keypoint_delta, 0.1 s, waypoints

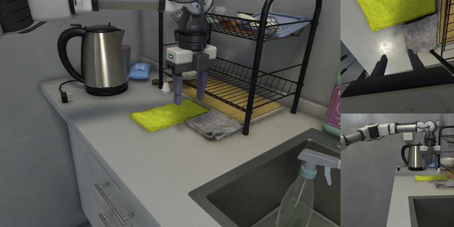R 51 266 621, -1 100 -1, 85 1 53, 57. Camera 379, 1 45 89, 100 -1 0

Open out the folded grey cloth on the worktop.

R526525517514501504489500501
